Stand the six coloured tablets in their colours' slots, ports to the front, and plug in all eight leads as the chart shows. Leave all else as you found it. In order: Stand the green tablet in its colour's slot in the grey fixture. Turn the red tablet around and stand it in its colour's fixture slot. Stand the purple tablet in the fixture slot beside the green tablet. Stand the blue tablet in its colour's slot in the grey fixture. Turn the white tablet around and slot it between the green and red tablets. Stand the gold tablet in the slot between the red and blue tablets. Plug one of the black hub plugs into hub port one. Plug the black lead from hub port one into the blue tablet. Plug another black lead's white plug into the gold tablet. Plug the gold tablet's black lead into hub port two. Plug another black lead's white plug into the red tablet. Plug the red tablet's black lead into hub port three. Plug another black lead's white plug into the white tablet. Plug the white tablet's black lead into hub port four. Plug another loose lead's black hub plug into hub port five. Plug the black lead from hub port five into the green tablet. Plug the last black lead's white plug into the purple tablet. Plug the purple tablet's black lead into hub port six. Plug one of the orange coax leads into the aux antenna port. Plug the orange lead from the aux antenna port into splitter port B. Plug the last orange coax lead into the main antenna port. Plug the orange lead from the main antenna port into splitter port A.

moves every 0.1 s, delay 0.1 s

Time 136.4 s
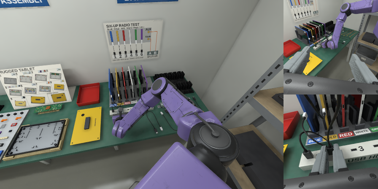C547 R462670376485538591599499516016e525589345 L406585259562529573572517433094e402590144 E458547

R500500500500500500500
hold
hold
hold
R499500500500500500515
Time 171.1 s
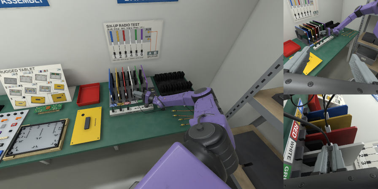C547 R485657406409500541500400500011e573598338 L406585259562529573572517433094e402590144 E458547

hold
hold
hold
hold
R500501501500500500514
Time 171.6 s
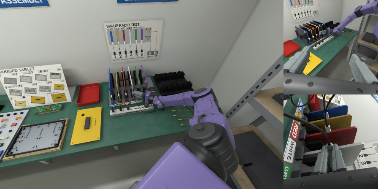C547 R485657406409500541500400500011e573598338 L406585259562529573572517433094e402590144 E458547

R500501501500500500511
hold
hold
hold
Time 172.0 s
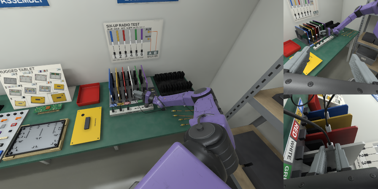C547 R485658406409500541500400500022e573598338 L406585259562529573572517433094e402590143 E458547

hold
hold
R509499497500501499500
R518498493
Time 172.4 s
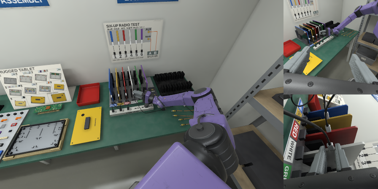C547 R486657405409500541500400500022e573597338 L406585259562529573572517433094e402590144 E458547

R531498487499501499500
R538500483497501498500
R540503482491504492500
R537506483484507485500
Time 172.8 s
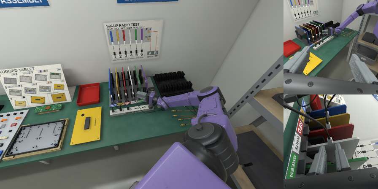C547 R494657402409502542499400502022e578594336 L406585259562529573572517432094e402590144 E458547

R533509485477511477500
R529510486474512474500
R524509488477511475500
R519508490482508480500
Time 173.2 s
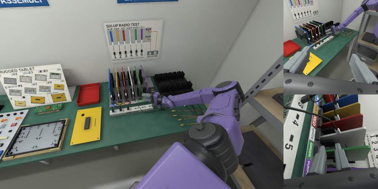C547 R504660398418531548479406525022e589583332 L406585259562529573572517432094e402590144 E458547

R515506492486507484500
R513505494488506486500
R512505495490506487500
R510504495491504489500
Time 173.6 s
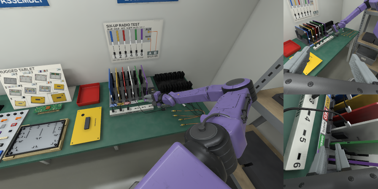C547 R509662395430553548465416542022e594576328 L406585259562529573572517432094e402590144 E458547

hold
R502501497496501496500
hold
hold
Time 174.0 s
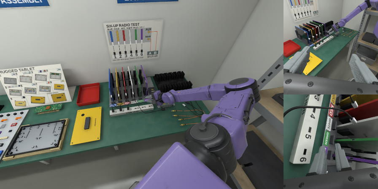C547 R511663394435561546460422548022e595575327 L406585259562529573572517433094e402590144 E458547

hold
hold
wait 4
R504502497495501495503
R510504494490502489500
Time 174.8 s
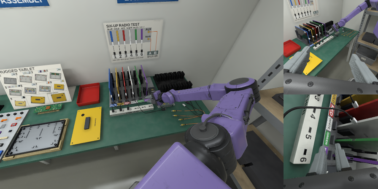C547 R511663394436562545460422548022e595575327 L406585259562529573572517433094e402590144 E458547

R516505490484504482496
R522506487480506476500
R527507485478509471500
R530507484478512467500
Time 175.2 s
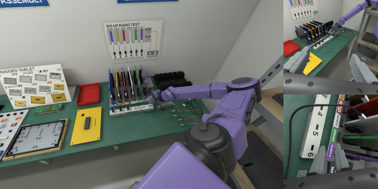C547 R515664392447576538451436559021e596574326 L406585259562529573572517433094e402590144 E458547

R532506484480516465500
R532505484482520464500
R531503484486524464500
R531502484490526465500
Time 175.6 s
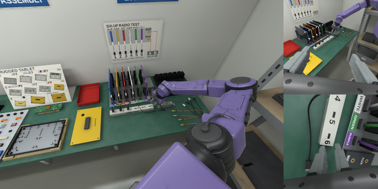C547 R524666387481595524445470578021e593575329 L406585259562529573572517433094e402590144 E458547

R528500486494526468500
R525499486497525472500
R520499488498522477500
R515500490499517482500
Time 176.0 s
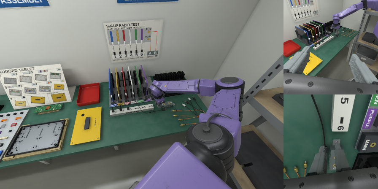C547 R533667382519597514462494592021e587579334 L406585259562529573572517433094e402590144 E458547

R509500494499511488500
hold
hold
R501500499500501499500
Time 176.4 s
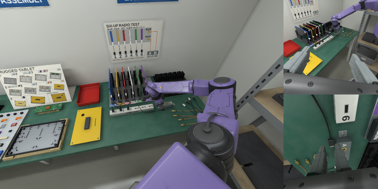C547 R537667380536593509476500597021e583581336 L406585259562529573572517433094e402590144 E458547

hold
hold
R497508500500501500497
R493516500500501500495
R492523500
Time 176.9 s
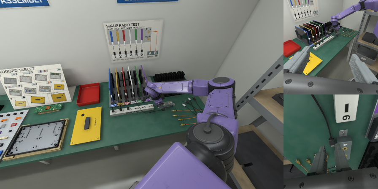C547 R536668380537593509477500597016e582582337 L406585259562529573572517433094e402590144 E458547

R492526500501502500500
R497525501
R501523502e494512501
R503517502
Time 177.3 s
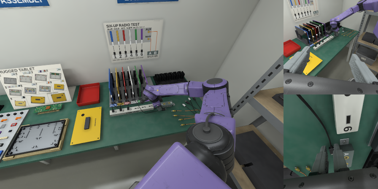C547 R534674380537592508478500598016e579584338 L406585259562529573572517433094e402590144 E458547

R504512501
hold
hold
hold
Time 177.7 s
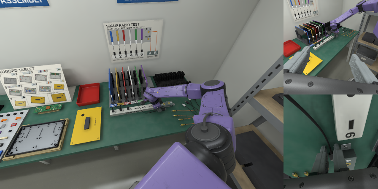C547 R535679380537593509479499598016e578587338 L406585259562529573572517433094e402590144 E458547

R500501500500500500483
hold
hold
R500500500
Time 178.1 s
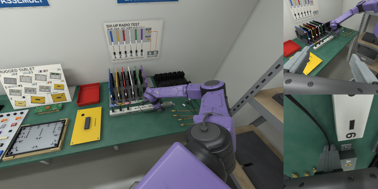C547 R535679380537593509479499598002e578587338 L406585259562529573572517433094e402590144 E458547

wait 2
R500499496
R501498491
R501499486
R502499483500500500524
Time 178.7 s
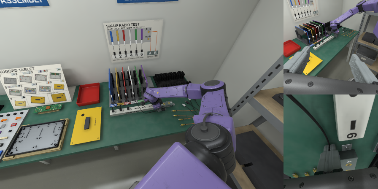C547 R536679379537593509479499598002e579586338 L406585259562529573572517433094e402590144 E458547

R501500486
hold
hold
R500499499
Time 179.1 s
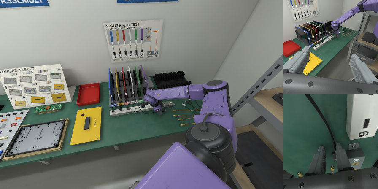C547 R536679375537593509478499598026e580586337 L406585259562529573572517433094e402590144 E458547

R502491501
R505482503
R508477504
R511477504
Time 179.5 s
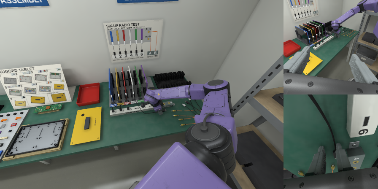C547 R536677375537593509479499598026e581585337 L406585259562529573572517432094e402590144 E458547

R509484503
R506491503
hold
hold
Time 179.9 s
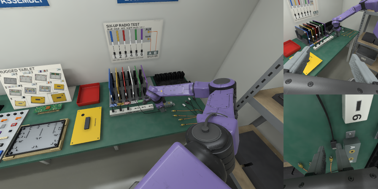C547 R539671376537593509478499598026e584582336 L406585259562529573572517433094e402590144 E458547

hold
hold
R502507504499502500500
R505515508499503500500
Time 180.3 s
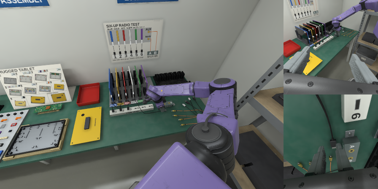C547 R539671377537593509479499598026e584582335 L406585259562529573572517433094e402590144 E458547

R507521509499503500500
R509522507
R507518504
R505513501
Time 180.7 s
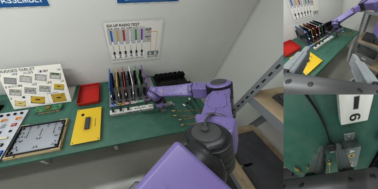C547 R541677379537593507481500598026e582583336 L406585259562529573572517433094e402590143 E458547

R503507500
R502504500
hold
R500501500500500500474
